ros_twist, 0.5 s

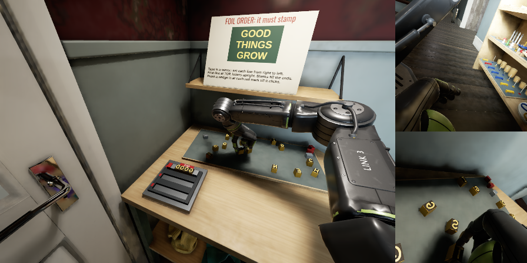R 485 -431 904, 0 0 -100, -20 -98 0, 8, tips 15 30 124, 17 63 126, 7 44 65, -9 41 58, -21 41 52. L -62 380 401, -65 52 -56, 66 75 -7, 96, tips 15 12 123, 21 -106 124, 4 -106 125, -13 -107 122, -28 -104 102. Base. Head -26 31. Camera 102 -41 1298, 77 -38 -51, -44 -90 0

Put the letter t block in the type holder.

right_twist: {linear: {x: -0.035, y: 0.178, z: 0.058}, angular: {x: 0.00, y: -0.01, z: 0.64}}
right_gripper: {position: 0.000}
right_thumb: {thumb_x: 0.001, thumb_y: -0.004, thumb_z: 0.002}
right_index: {index_x: -0.001, index_y: 0.003, index_z: 0.001}
right_middle: {middle_x: 0.000, middle_y: 0.001, middle_z: -0.002}
right_ring: {ring_x: -0.001, ring_y: 0.004, ring_z: -0.003}
right_little: {little_x: 0.000, little_y: 0.000, little_z: 0.000}
left_twist: {linear: {x: 0.000, y: 0.000, z: 0.000}, angular: {x: 0.00, y: 0.00, z: 0.00}}
left_gripper: {position: 0.096}
left_thumb: {thumb_x: 0.000, thumb_y: 0.000, thumb_z: 0.000}
left_index: {index_x: 0.000, index_y: 0.000, index_z: 0.000}
left_middle: {middle_x: 0.000, middle_y: 0.000, middle_z: 0.000}
left_ring: {ring_x: 0.000, ring_y: 0.000, ring_z: 0.000}
left_little: {little_x: 0.000, little_y: 0.000, little_z: 0.000}
cmd_vel: {linear: {x: 0.000, y: 0.000}, angular: {z: 0.000}}
head: {pan: 0.00, tilt: 0.00}
